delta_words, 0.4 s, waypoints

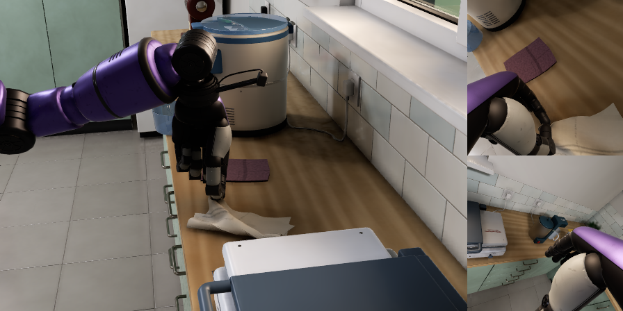R -272 229 411, 0 100 0, 81 0 -59, 168, tips 26 -19 216, 37 182 218, 7 183 219, -22 184 213, -49 181 180. L -55 645 1226, 1 90 -44, -1 -44 -90, 0, tips 27 -69 195, 32 -90 198, 12 -79 109, -17 -75 98, -39 -73 89. Camera 1556, -1 40 92, 100 3 0

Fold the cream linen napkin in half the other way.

R right 0 L left 1 near 1 tipleft 1t505482492i504518490m500501501r499500500l501501501
